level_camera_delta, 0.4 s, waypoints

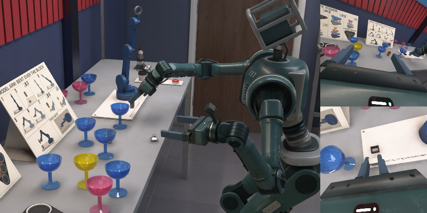R -110 713 2060, -67 73 11, 15 -2 99, 23. L 54 568 1397, -89 7 44, 44 -5 90, 110. Base. Camera 798, 1 34 94, 100 -2 0

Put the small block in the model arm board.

R459504510500502500477 L500500500 B500500500
